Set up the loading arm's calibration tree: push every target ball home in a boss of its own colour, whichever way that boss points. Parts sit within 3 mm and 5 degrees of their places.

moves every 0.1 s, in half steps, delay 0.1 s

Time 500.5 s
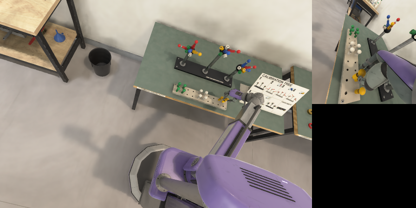C567 R693773369500600501428500570017t514532621i525564623m506564622r492528566l484530557e698721334

R464430529512508489500t504521492m500491496
R450436539516512487500t505524490i497484496m499489495
R443440544518514483500t504523491i497485496m499490496
R438444547519514482500t504526489i497483495m499489495r500501498
R434444550520516480500t505529487i497483495m500488495
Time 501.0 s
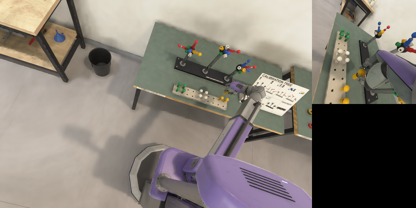C567 R683756378511599510435499576016t515532622i525563623m506563622r492528565l484530556e684706334

R434446552520516480500t505531485i496482494m500487494
R433446554520514480500
R435448558516512479500
R440446559513512477500
R442446562510512478500
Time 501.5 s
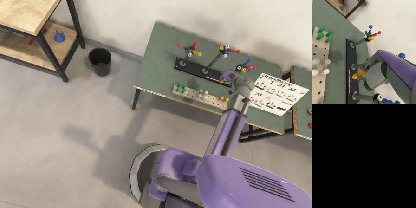C567 R667742392531593522445498583016t515532621i523564623m506563622r492529564l484530556e659697338

R444448566507512478500
R447448570504510476500
R449446570500508474500t504527488i498482495m500489495
R453446572498508474500t504529486i498480494m500487494l500501501
R454446573493508474500
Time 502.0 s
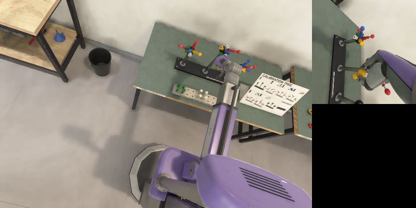C567 R654728410551583522453505588016t516532621i523564623m506563622r492529564l484530556e637687352

R456448574490508475500m499487494
R457448577489508473500
R459450576489508473500
R463452574489506473500
R478462567489506476500
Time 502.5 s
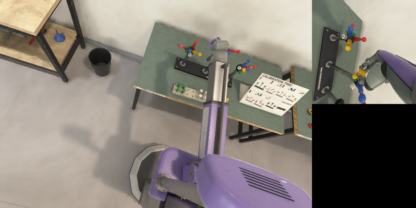C567 R643715430571570510464523590016t515532621i526563623m506563622r492529564l483531556e618676377

R496478557490504479500
R511496541493504486500
R521506519t504526488i496483495m500489495
R518508502t503520492i496486497m500492497
R511504495
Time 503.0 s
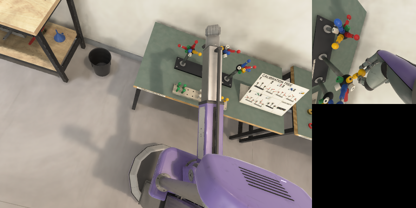C567 R642710443581559502472536589016t515532621i526563623m506563622r492529564l483531556e611673394

hold
hold
hold
R506500499501500498500
R512506500499500497500
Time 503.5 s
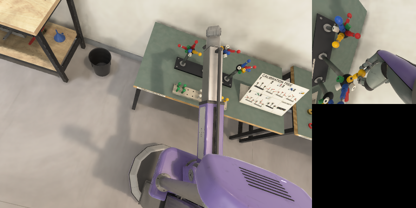C567 R643711443581559502472535589017t515531622i524563623m506563622r492529564l483531556e612674394

R514508500
R513506499
R511504498500502500500
R509504497
R511504498
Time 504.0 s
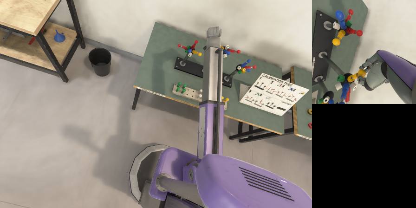C567 R646713443581558501473536589017t515531622i524563623m506563622r492529564l483531556e614676395

R511504498
hold
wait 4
R503496495
hold
hold
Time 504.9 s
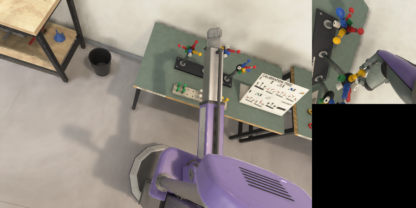C567 R648714443581558501473536589017t515531622i524563623m506563622r492529564l483531556e615677395

hold
R505498496
R507500497
R509502497
R509504497
R509504497
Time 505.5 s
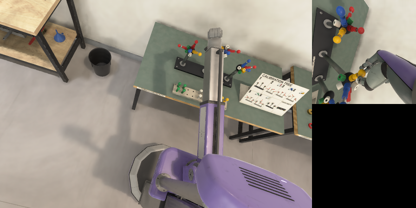C567 R649715443581558501473536589017t515531622i524563623m506563622r492529564l483531556e616678395

R508502498
R508502498t503523490i497486496m500492496
R509502497t503527489i497484496m500490496
Rt504529487i497483495m500489495
Rt504530486i497481494m500488495
hold
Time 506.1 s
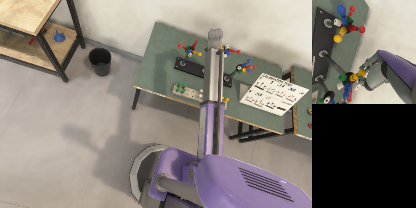C567 R649716443581558501473536589016t515532621i525563623m506562621r492529564l483531556e617678395

hold
R507500497
R504498498
R501496498
R499496497
R499496497
hold
Rt503523491i497485496m500492497
hold
Rt503526489i496483495m500490496
Rt501514495i498491498m500495498r500500499
Rt500500499i501500500m500499500r500500501l500500501
Rt500499500i501500500m500501500r499500500l500500499
Ri500501500r500500499l500500499
Rt500500499i499501500m500501500r500500499l501500500
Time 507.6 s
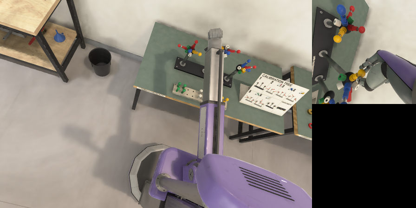C567 R649715443581558501473536589020t515529622i525565623m506564622r492529564l483531556e616678395

Rt500499500m500501500l500500501
Rt500495500i500505500m500505500r500500501
Rt500493500i499508499m500510500r499501505l500500506
Rt500495500i499506499m500508500r499501506l500500509
Rt500498500i499502500m500504501l500501510
R497494498m500499500r500500506l500501505
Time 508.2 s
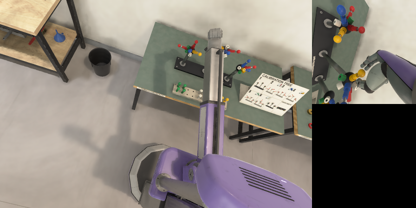C567 R649715443581558501473536589035t515523622i524572622m506573622r492530570l483531562e616678395

R488486497m500498500r500500505l500502504
R476480496r500501504l500501502
R472476496r500501503l500501502
R471474497l500500502
R475476498r500501502l500500504
